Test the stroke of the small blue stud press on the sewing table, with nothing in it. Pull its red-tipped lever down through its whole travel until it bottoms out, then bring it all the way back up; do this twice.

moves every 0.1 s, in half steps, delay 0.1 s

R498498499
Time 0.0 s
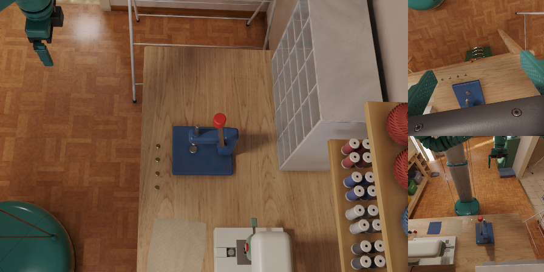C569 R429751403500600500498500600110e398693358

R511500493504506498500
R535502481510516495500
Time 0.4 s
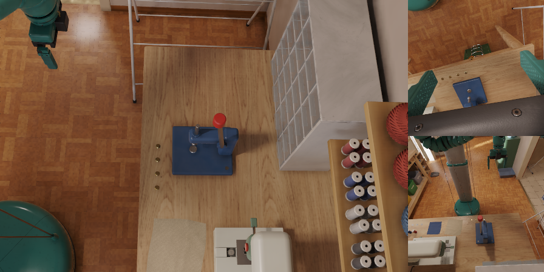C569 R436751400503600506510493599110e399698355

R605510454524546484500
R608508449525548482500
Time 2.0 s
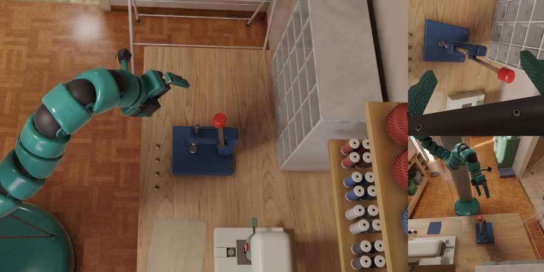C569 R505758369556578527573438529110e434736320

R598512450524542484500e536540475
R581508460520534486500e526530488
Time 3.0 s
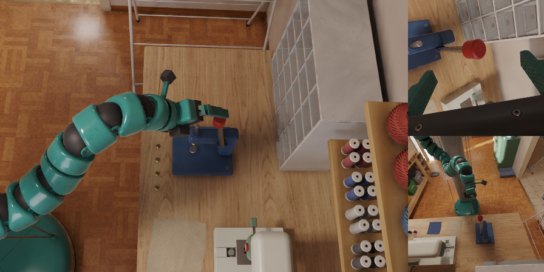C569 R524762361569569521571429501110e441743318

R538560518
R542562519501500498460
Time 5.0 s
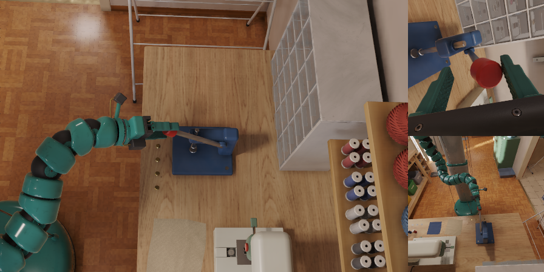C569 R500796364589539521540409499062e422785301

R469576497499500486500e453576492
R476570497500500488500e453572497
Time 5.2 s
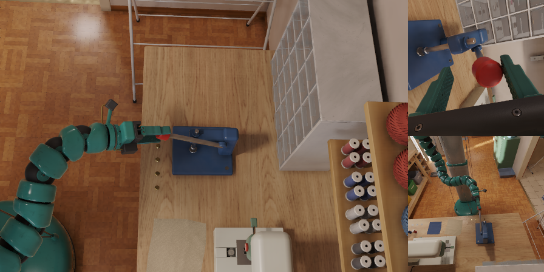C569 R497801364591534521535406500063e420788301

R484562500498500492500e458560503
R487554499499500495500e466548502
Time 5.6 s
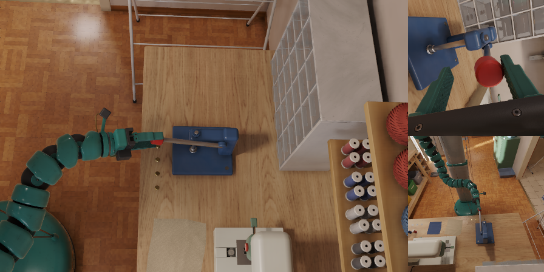C569 R494811364594527522528404500063e411801301

R493534500498500499500e482520503
R495528501e486516503
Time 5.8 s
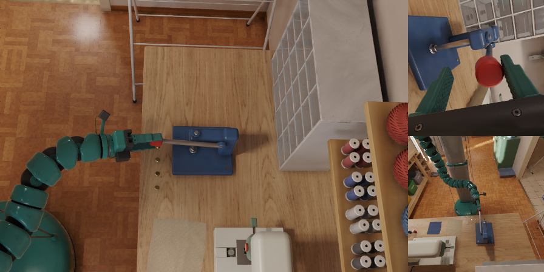C569 R494813364594525521525403500064e408804301

R495526501499500502500
hold
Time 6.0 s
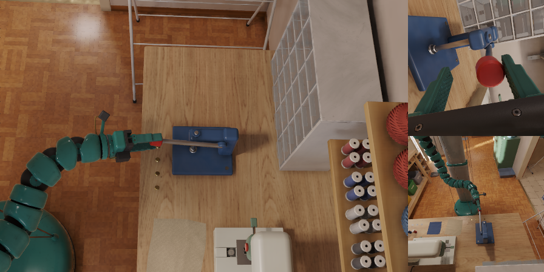C569 R494813364595524521524403499065e408804302

hold
R498500503498500511506
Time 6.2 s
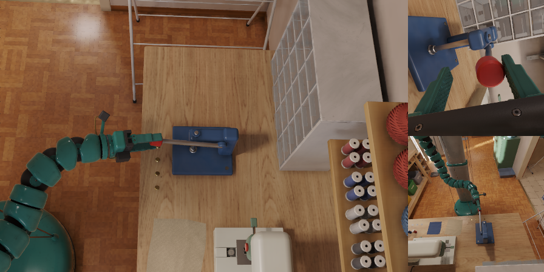C569 R494813364595523522524403499065e408805302

R505472503499500518500
R523438505498500522500
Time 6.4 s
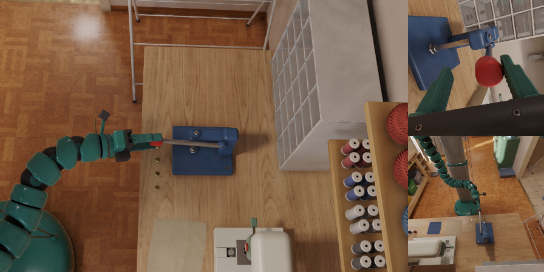C569 R494810364594528521529404499063e409802302

R537420504499500525500
R550418502498500527500
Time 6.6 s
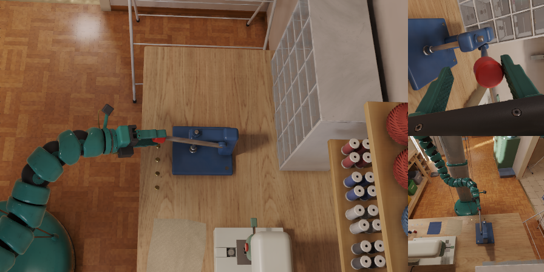C569 R498801364591536521537407499063e414795305

R556426501498500527500
R564434502498498527500e571412529
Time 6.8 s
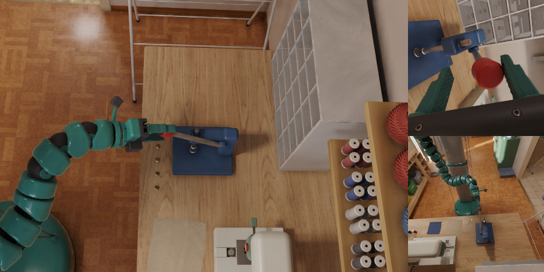C569 R504792364587545521546411500063e421787309

R572442502499500525500e576408530
R579452501500500526500e575410531
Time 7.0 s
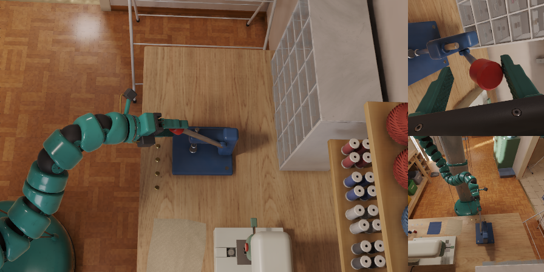C569 R510786364584551521552414500063e425782311

R582460503500500526500
R583472502500500523500
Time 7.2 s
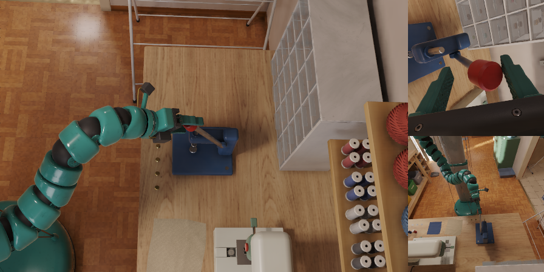C569 R521780365577560521561421500063e437766316

R574484501499500521500
R557492499501500514500
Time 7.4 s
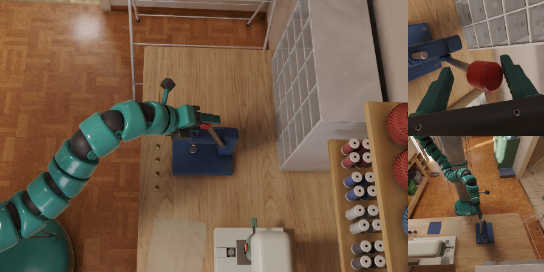C569 R530778365572566521567426500062e443757320

R538492500501500510500
R517494499
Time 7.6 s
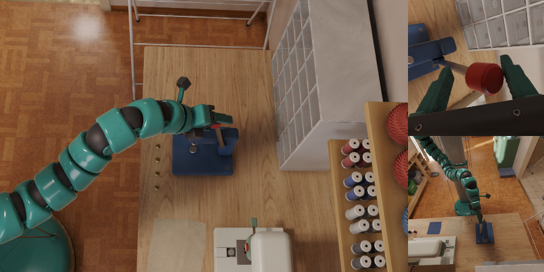C569 R535777365569569521570429500062e447751321

R503496499499500502515
R478498501500500496500
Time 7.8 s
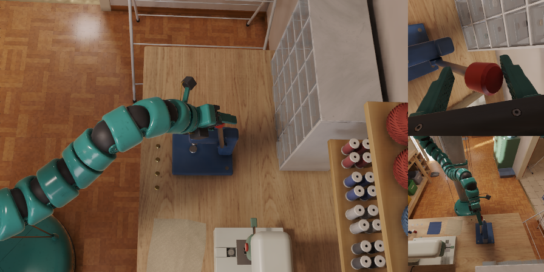C569 R536777365569569521571429500061e447750322

R454504502500500488500
R429518501499500483500
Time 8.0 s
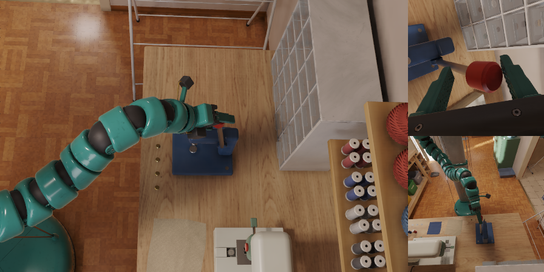C569 R531777365572566521568427500062e444755320

R415526505500500481503
R411538504501500479500
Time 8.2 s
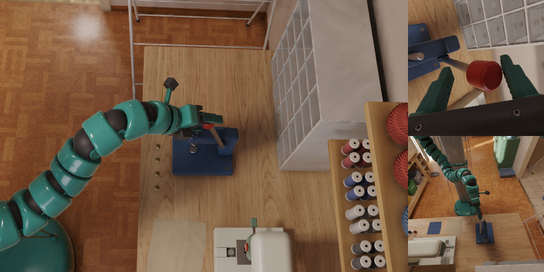C569 R525778365576562521564423500062e441760319

R410554501499500478500
R414570499499500478500e430594457
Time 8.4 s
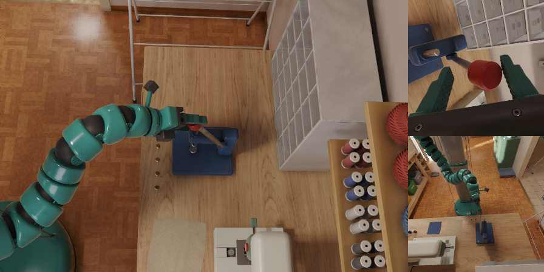C569 R514783365582553521555416499066e430775313

R419580498499500478495
R431588498498500480500
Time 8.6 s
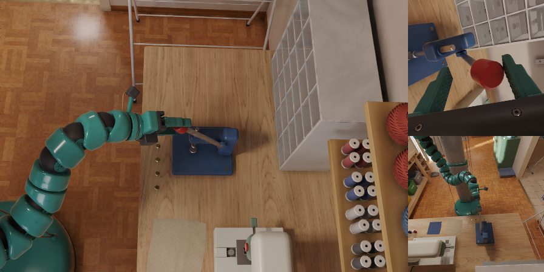C569 R505790365586546521547412499063e423784309

R445588502498500480500
R458582503499500483500
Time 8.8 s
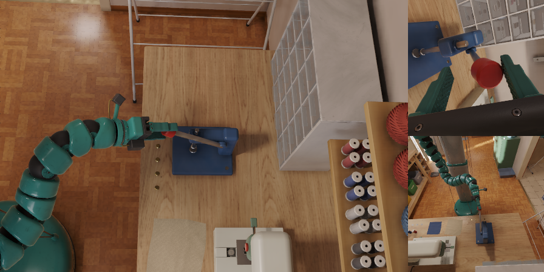C569 R500797364590538521539408499063e417792306

R468578502499500486500
R477568500499500490500
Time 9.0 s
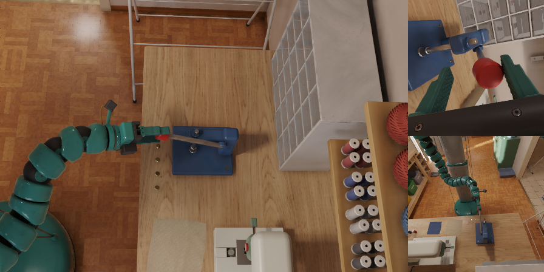C569 R496804365592532521533406499063e412798304

R483560501497500493500
R488548500498500496500
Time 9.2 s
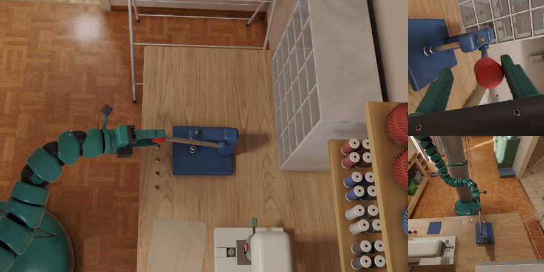C569 R495809365593529521530404500063e410801303

R493540500499500497500
R496534500499500497500
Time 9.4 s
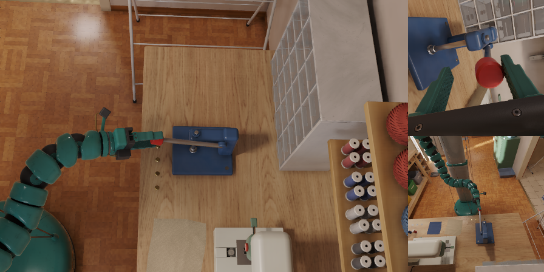C569 R494812365594527521528404500063e408803302

R496532500
R498526499
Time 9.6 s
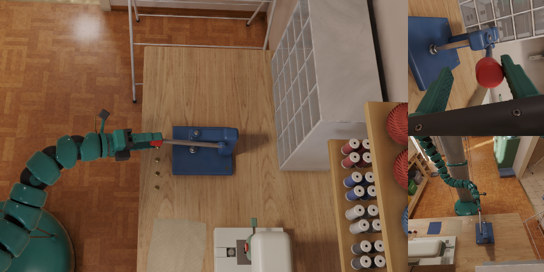C569 R494813365594525521526403500064e408804302

hold
R498522499
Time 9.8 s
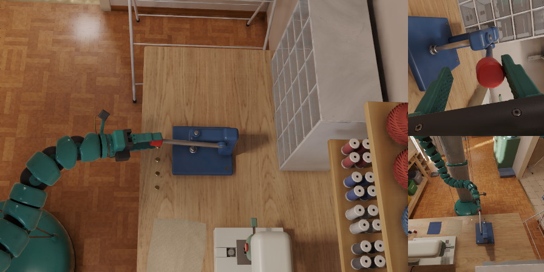C569 R494813365594525521525403500065e407804302

hold
R498522499500500504506
hold
R498516499
R503496499498502511500
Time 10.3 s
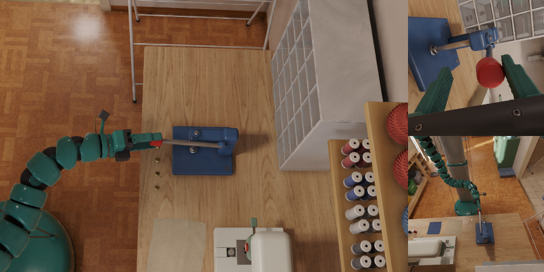C569 R494813365594525522526403500064e408805302

R511470497500502516500
R525442497498500522500
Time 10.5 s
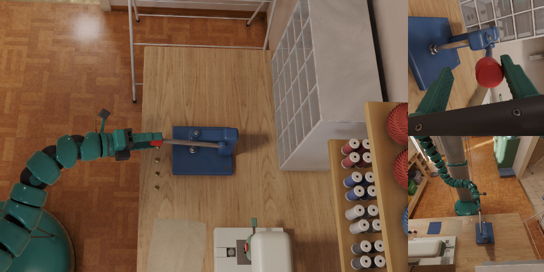C569 R494811365594528521529404500063e408804302

R540430496499500525500
R557426499499500528500
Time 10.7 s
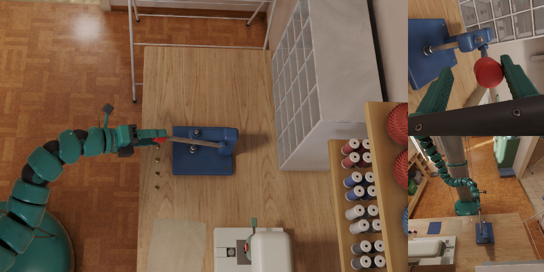C569 R498801364591536521537407500063e414795305

R566428503499500528500
R572436504498500529500
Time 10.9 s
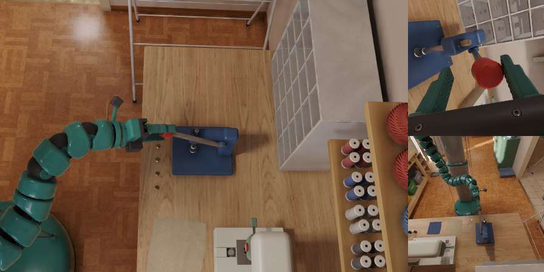C569 R505791364587545521546411500063e421786309

R575446504498500527500
R582456503498500527500
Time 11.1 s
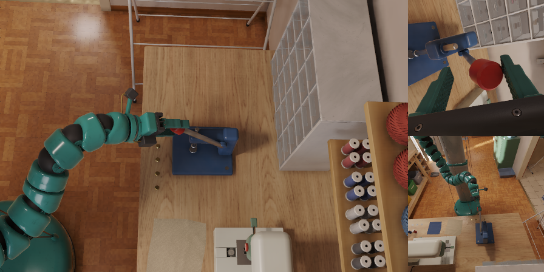C569 R513784365582553521554416500063e429777314

R588464502499500525500
R582476503500500523500
